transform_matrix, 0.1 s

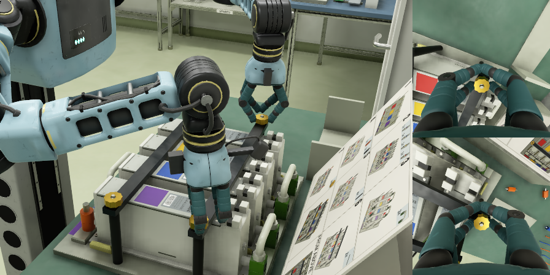R 516 -319 154, 7 4 -100, 48 -88 0, 0, tips 19 -5 127, 19 4 127, -19 19 130, -19 -19 131. L 496 68 154, -3 8 -100, 93 36 0, 0, tips 19 5 128, 19 -4 128, -19 -18 131, -19 21 131. Base. Camera 710 -896 636, -29 82 -49, 94 35 3
right matrix: 0.872 0.484 0.071 0.516 0.482 -0.875 0.042 -0.319 0.082 -0.002 -0.997 0.154; gripper: 0.000; thumb: 0.019 -0.005 0.127; index: 0.019 0.004 0.127; middle: -0.019 0.019 0.130; ring: -0.019 -0.019 0.131
left matrix: -0.354 0.935 -0.034 0.496 0.931 0.356 0.082 0.068 0.089 -0.002 -0.996 0.154; gripper: 0.000; thumb: 0.019 0.005 0.128; index: 0.019 -0.004 0.128; middle: -0.019 -0.018 0.131; ring: -0.019 0.021 0.131
base: 0.000 0.000 0.000

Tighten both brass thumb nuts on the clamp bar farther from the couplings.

right matrix: 0.913 0.402 0.074 0.517 0.401 -0.915 0.037 -0.321 0.082 -0.004 -0.997 0.155; thumb: 0.019 0.015 0.113; index: 0.019 -0.027 0.101; middle: -0.019 -0.022 0.103; ring: -0.019 0.024 0.101
left matrix: -0.174 0.985 -0.015 0.499 0.981 0.175 0.085 0.069 0.086 0.000 -0.996 0.154; thumb: 0.019 -0.017 0.112; index: 0.019 0.029 0.100; middle: -0.019 0.026 0.100; ring: -0.019 -0.024 0.101
